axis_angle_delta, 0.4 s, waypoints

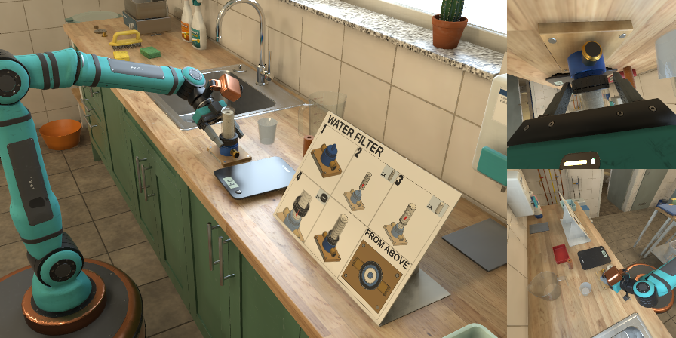R 609 -141 59, 19 -80 -57, 97 23 0, 76. Base. Camera -83 -1381 771, 46 73 -50, 85 -53 0

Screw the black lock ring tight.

position: 0.1 0.0 0.0; rotation: 0.00 0.00 1.00 27.2
base: 0.0 0.0 0.0
